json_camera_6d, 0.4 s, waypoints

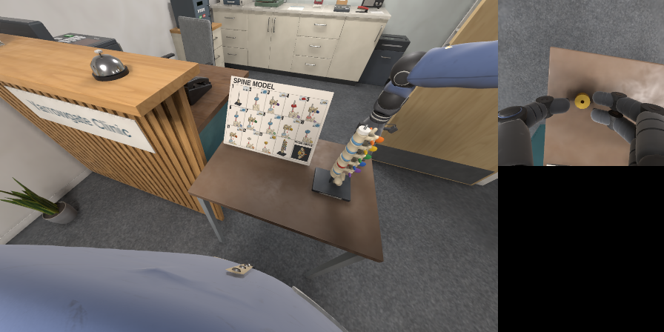R 483 -63 759, 1 63 78, -27 75 -61, 34, tips 0 -29 158, 15 27 160, -15 27 160. Base. Camera 575, 0 -63 -78
{"arm": {"position": [0.483, -0.063, 0.759], "rotation": [0.963, 0.206, -0.175, -0.270, 0.749, -0.605], "gripper": 0.034, "thumb": [0.000, -0.029, 0.158], "index": [0.015, 0.027, 0.160], "middle": [-0.015, 0.027, 0.160]}, "base": [0.000, 0.000, 0.000]}

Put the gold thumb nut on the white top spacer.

{"arm": {"position": [0.483, -0.050, 0.775], "rotation": [0.965, 0.201, -0.168, -0.262, 0.750, -0.608], "gripper": 0.034, "thumb": [0.000, -0.029, 0.158], "index": [0.015, 0.027, 0.160], "middle": [-0.015, 0.027, 0.161]}, "base": [0.000, 0.000, 0.000]}
